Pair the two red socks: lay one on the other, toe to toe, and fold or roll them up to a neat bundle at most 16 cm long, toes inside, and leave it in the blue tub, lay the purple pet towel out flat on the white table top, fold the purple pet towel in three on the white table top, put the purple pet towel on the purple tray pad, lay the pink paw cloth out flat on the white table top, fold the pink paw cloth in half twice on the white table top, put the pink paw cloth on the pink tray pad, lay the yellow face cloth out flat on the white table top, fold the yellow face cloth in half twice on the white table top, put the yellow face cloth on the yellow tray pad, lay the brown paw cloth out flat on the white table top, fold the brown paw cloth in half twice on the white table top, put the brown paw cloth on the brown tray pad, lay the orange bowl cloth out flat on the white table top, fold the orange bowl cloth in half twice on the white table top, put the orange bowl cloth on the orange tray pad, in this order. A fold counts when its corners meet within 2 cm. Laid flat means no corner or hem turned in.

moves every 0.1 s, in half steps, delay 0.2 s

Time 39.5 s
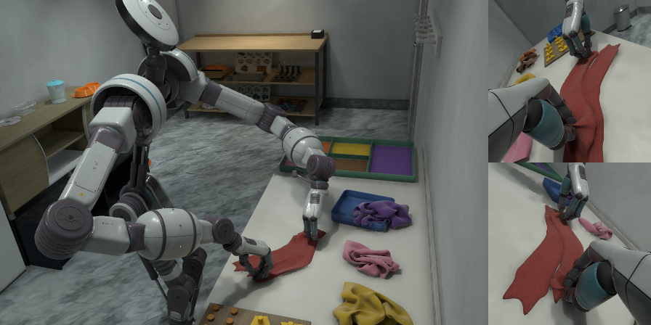C527 R493750539500600500596500527000t522553651i530570654m506567653e381649472 L545747586501600500526500597000t521451652i528430654m506432653e517681715

R497464505 L500474502
R497466509 L501476504
R495474509 L501482506
R492484514 L501488508500504502500
R487492520 L500494512500508502500
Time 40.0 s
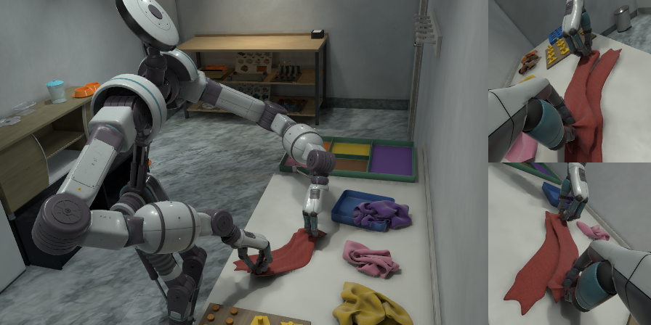C527 R493742540500600500596500527000t523553651i531569654m506566653e381644471 L546741586501600500526500597000t521451652i527430654m506432653e518679716

R483498531 L497498517500510500500
R479500540 L494500521500510500500
R477500543 L492498524500510500500
R477500541 L494498521500510500500
R481500532 L495500517500510500500
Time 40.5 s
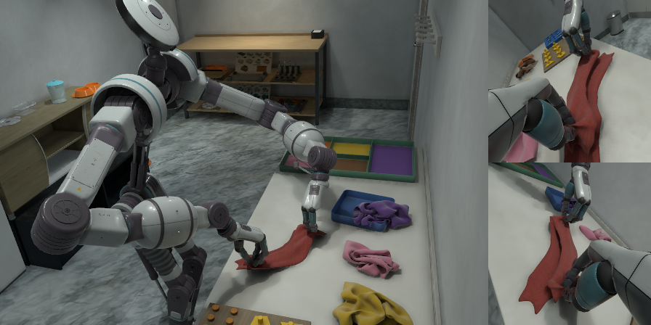C527 R488741548500600500596500527000t523553651i531569654m506566653e380646471 L545740590500600500533500594000t521451652i527430654m506432653e517678719

R486502523 L494502513500508502500
R490512514 L497510507500508502500
R495520507 L498518502502506500500
R498524500 L498524502502504500500e501502494
R500520498 L500518502500504500500
